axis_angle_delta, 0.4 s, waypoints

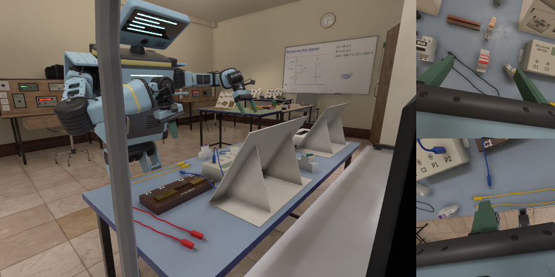R 370 -34 184, 0 24 -97, -8 -97 -24, 0. L 415 447 243, 50 0 -87, 0 -100 0, 110. Base. Camera 1098 -587 390, -68 70 -24, 72 69 -1

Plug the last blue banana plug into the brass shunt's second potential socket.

right position: 0.2 2.0 -7.1; rotation: -0.31 0.95 -0.10 23.6; gripper: 2.6
left position: 0.0 0.0 0.1; rotation: 0.07 -0.99 0.09 0.1
base: 0.0 0.0 0.0
